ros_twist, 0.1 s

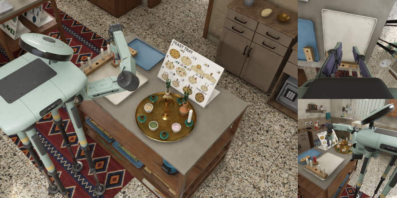R 586 23 1038, 0 -1 -100, -99 -15 0, 31. Base. Camera -315 -1086 2377, 46 43 -78, 69 -73 1

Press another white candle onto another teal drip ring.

twist: {linear: {x: 0.044, y: 0.238, z: -0.008}, angular: {x: 0.00, y: 0.00, z: 0.00}}
gripper: {position: 0.031}
cmd_vel: {linear: {x: 0.000, y: 0.000}, angular: {z: 0.00}}
